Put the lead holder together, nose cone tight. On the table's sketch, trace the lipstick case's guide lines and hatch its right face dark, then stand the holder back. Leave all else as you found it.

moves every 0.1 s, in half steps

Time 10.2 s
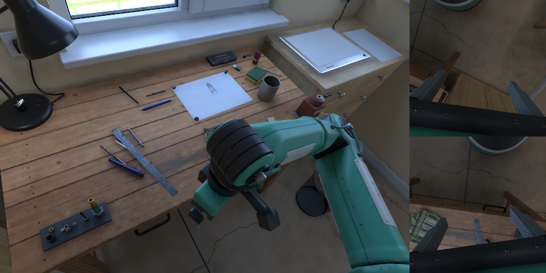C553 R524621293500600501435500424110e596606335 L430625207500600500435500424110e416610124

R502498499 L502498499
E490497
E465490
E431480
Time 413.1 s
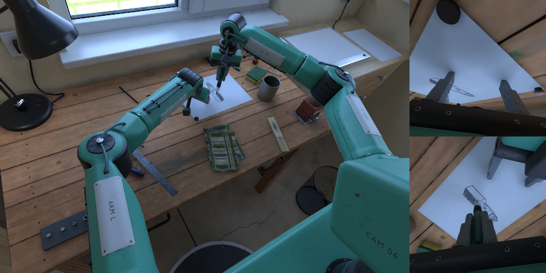C553 R539653436500600500400500502014e617608387 L519672426522582553408500538079e463619316

R509506509
R511506510
R511506510
R509506509
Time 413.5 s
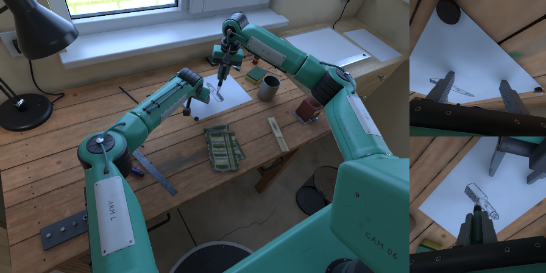C553 R541653438499600499400499502014e618608387 L519672426522582553408500538079e463619316

R509506509
R506506511
hold
R503504505
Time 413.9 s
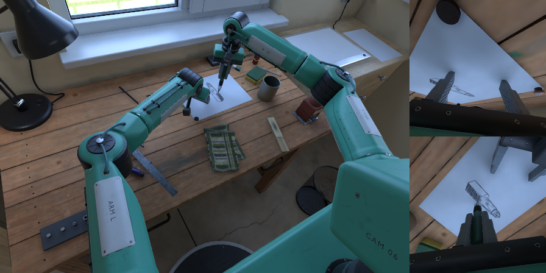C553 R541653439499600498400499502014e617607387 L519672426522582553408500538079e463619316

R504500503
R500496500
R490496486
R482496475
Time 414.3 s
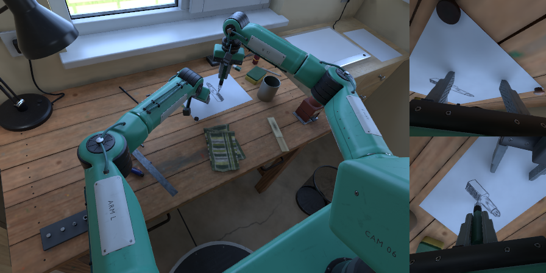C553 R541653439500600500400500502014e618607387 L519672426522582553408500538079e463619316

R485498478
R492500489
R497504495
R498504498
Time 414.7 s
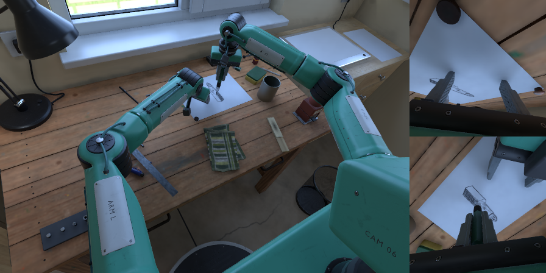C553 R539653436500600500400500502014e617607387 L519672426522582553408500538079e463619316

R500506500
R502506502
R503506505
R507506507
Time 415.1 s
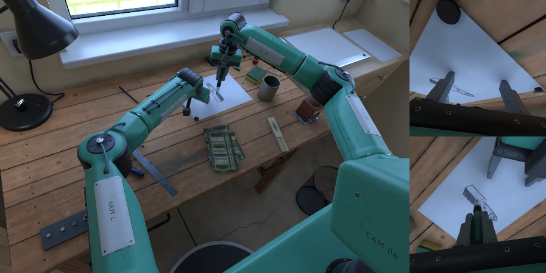C553 R539653437500600500400500502014e617607387 L519672426522582553408500538079e463619316

R509506509
R509506509
R509506507
R509506507
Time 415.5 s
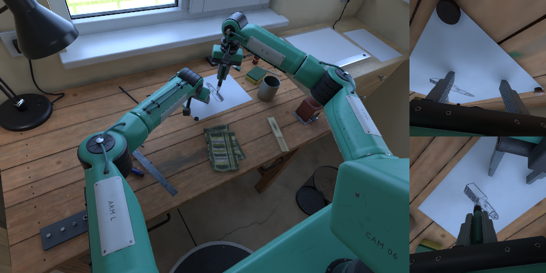C553 R540653438499600499400499502014e617608387 L519672426522582553408500538079e463619316

R508506511
R506506511
R505504507
hold
